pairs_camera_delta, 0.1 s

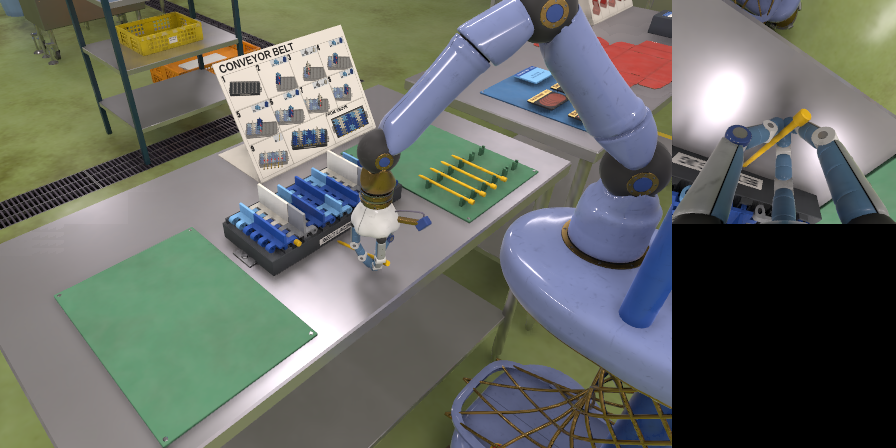R 74 74 1035, 1 78 62, -72 43 -54, 0, tips 0 -8 147, 6 3 148, -6 3 148. Base. Camera 725, 0 -78 -62

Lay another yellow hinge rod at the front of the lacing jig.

position x=+3 y=+6 z=+4 grip=+27 thumb thumb_x=+0 thumb_y=+22 thumb_z=-15 index index_x=-30 index_y=-17 index_z=-26 middle middle_x=+30 middle_y=-16 middle_z=-25 | base forward=+0 left=+0 turn_left=+0.0
